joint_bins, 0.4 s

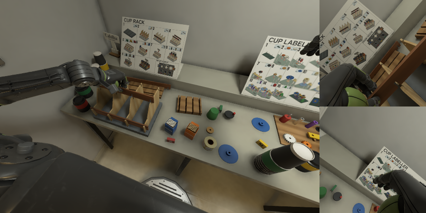R joints 93 46 -46 105 -109 112 -134, 475 -240 433, 0 0 -100, 100 0 0, 96, tips 15 -12 123, 21 106 124, 4 106 125, -13 107 122, -28 104 102. L joints 41 89 -48 130 51 -52 41, 431 346 187, 16 10 -98, -97 19 -14, 0, tips 16 -42 122, 22 -57 125, 4 -55 124, -12 -54 123, -28 -54 109. Torso joints 418. Base. Head 20 52. Camera 93 27 600, 58 21 -79, 34 -94 0

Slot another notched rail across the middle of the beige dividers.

128 128 128 128 128 128 128 255 128 128 128 128 128 128 128 128 128 128 128 128 128 128 128 127 127 128 130 121 124 136 0 128 128 128 128 128 128 128 128 128 128 128 128 128 128 128 128 128 128 128 128 128
